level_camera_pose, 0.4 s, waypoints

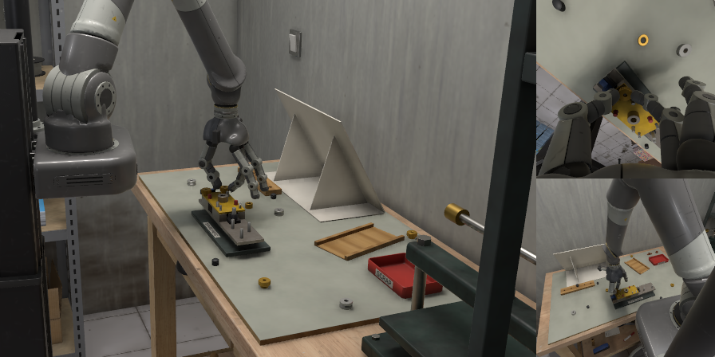R -94 600 1744, 0 100 1, 94 0 -35, 18, tips 0 -22 175, 30 95 176, 0 19 178, -30 94 176. Base. Camera 707, 1 32 95, 100 -3 0
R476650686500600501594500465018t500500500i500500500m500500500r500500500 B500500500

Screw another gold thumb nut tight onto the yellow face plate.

R477650686500600500593500464024t500497500m500503500r500501500
